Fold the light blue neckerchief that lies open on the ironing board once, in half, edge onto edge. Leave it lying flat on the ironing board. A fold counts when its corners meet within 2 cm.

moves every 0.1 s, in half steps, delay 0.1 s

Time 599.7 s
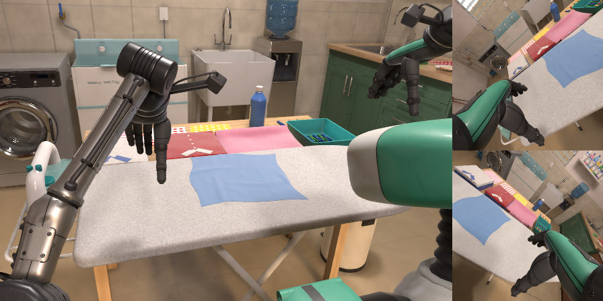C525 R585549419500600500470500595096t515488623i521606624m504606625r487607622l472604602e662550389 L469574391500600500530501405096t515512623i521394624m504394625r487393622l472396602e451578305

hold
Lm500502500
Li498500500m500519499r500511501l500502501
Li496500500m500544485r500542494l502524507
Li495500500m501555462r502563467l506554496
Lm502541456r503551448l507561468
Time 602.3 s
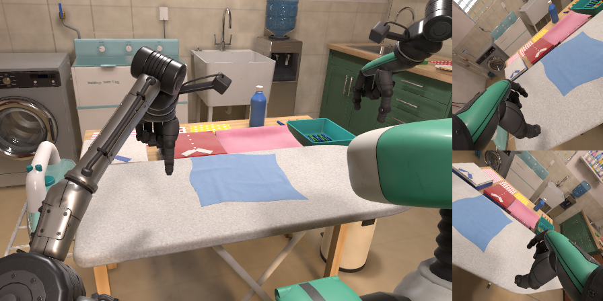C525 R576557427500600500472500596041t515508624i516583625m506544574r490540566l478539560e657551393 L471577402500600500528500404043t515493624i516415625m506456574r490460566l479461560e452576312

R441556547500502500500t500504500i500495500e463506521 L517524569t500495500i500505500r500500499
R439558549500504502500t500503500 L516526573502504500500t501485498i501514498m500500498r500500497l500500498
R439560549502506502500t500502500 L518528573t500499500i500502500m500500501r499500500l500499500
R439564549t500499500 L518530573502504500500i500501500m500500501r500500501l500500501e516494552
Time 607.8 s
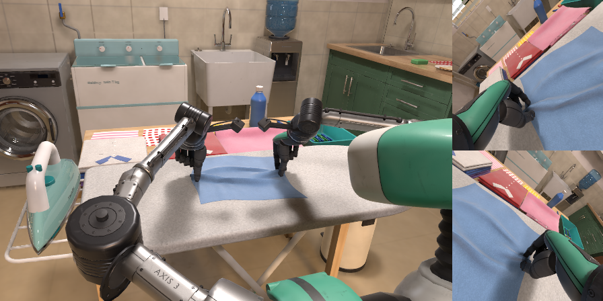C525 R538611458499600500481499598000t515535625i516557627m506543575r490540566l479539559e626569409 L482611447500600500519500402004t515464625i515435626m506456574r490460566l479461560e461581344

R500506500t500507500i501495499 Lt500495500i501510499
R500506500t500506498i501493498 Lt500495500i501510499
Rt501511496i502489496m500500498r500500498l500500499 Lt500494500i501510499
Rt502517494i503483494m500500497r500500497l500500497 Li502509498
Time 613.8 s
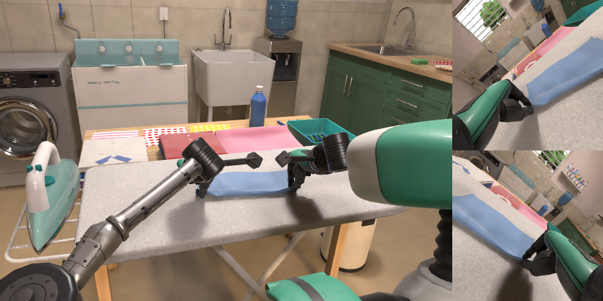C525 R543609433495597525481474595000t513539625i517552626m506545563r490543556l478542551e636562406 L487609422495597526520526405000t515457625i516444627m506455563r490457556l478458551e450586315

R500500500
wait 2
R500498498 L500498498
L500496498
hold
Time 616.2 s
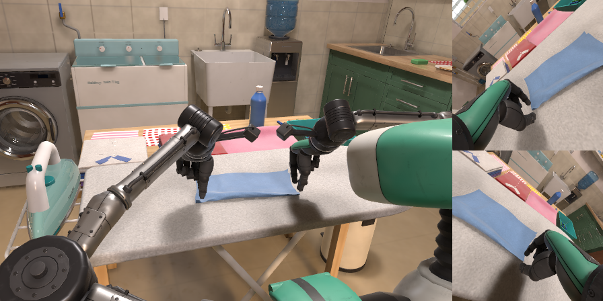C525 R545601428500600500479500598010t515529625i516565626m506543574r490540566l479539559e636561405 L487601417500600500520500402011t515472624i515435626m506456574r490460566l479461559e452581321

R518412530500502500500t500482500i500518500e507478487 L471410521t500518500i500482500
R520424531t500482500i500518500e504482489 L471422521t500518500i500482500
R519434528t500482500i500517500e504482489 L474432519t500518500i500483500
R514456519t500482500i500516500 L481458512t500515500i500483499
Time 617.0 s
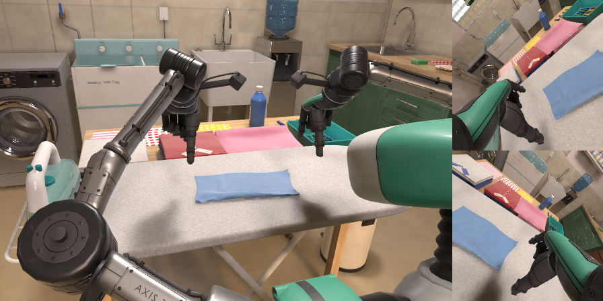C525 R550579435500600500480500598069t515489623i515602625m506543574r490540566l479539559e638554401 L479580422500600500520500402070t515511623i515395624m506457574r490460566l479461559e456573329

R500500498 L500498498
hold
hold
hold
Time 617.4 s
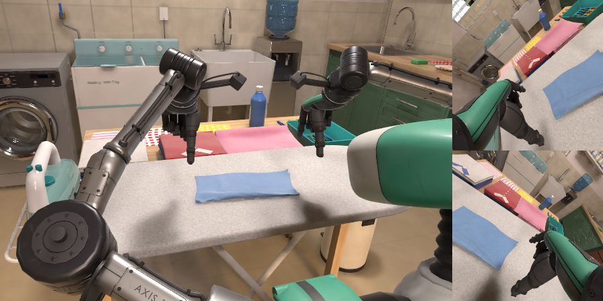C525 R550580435500600500480500598071t515488623i515605624m506543574r490540566l479539559e638554401 L479580422500600500520500402072t515512623i515394624m506457574r490460566l479461559e456573329

hold
hold
hold
hold
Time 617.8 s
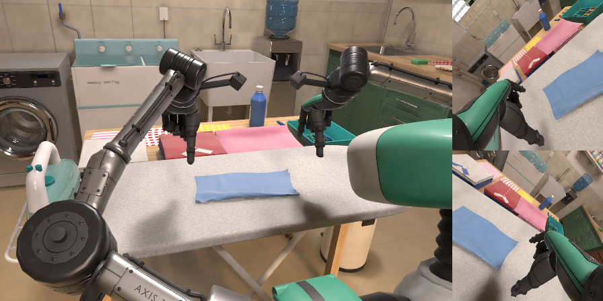C525 R550580435500600500480500598071t515488623i515605624m506543574r490540566l479539559e638554401 L479580422500600500520500402072t515512623i515394624m506457574r490460566l479461559e456573329

hold
hold
hold
hold
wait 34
done
